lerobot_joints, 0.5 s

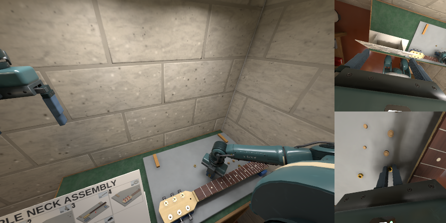R joints 26 72 -62 105 -117 63 -82, 336 -378 27, 1 1 -100, -89 -45 -1, 13. L joints 122 42 -92 99 117 -106 60, 414 184 488, 0 0 -100, 0 -100 0, 110. Torso joints 483. Base. Head -22 32. Camera 112 -33 650, 79 -32 -53, -37 -93 0
{"right_j1.pos": 26.1, "right_j2.pos": 71.9, "right_j3.pos": -61.6, "right_j4.pos": 105.4, "right_j5.pos": -117.1, "right_j6.pos": 62.6, "right_j7.pos": -81.6, "right_grip.pos": 12, "left_j1.pos": 122.5, "left_j2.pos": 42.3, "left_j3.pos": -91.5, "left_j4.pos": 98.6, "left_j5.pos": 117.5, "left_j6.pos": -105.9, "left_j7.pos": 59.9, "left_grip.pos": 100, "t1.pos": 483.1, "forward.pos": 0.0, "left.pos": 0.0, "turn_left.pos": 0.0, "pan.pos": -22.0, "tilt.pos": 32.1}

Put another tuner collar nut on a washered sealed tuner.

{"right_j1.pos": 27.9, "right_j2.pos": 74.4, "right_j3.pos": -60.7, "right_j4.pos": 111.4, "right_j5.pos": -116.0, "right_j6.pos": 66.2, "right_j7.pos": -83.9, "right_grip.pos": 7, "left_j1.pos": 122.4, "left_j2.pos": 42.3, "left_j3.pos": -91.6, "left_j4.pos": 98.6, "left_j5.pos": 117.4, "left_j6.pos": -105.9, "left_j7.pos": 59.9, "left_grip.pos": 100, "t1.pos": 483.1, "forward.pos": 0.0, "left.pos": 0.1, "turn_left.pos": 0.0, "pan.pos": -22.0, "tilt.pos": 32.1}
